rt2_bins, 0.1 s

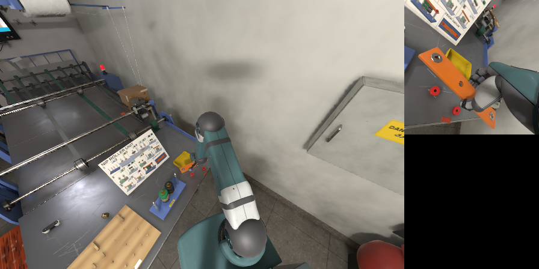R 586 -1 137, 3 -17 -99, 98 21 0, 38, tips 15 19 124, 23 72 125, 6 72 125. Base. Camera 19 146 993, 68 -24 -69, -33 -94 0

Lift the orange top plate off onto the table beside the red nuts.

0 128 126 116 128 128 128 193 128 128 128 128 128 128 128 128 128 128 128 128
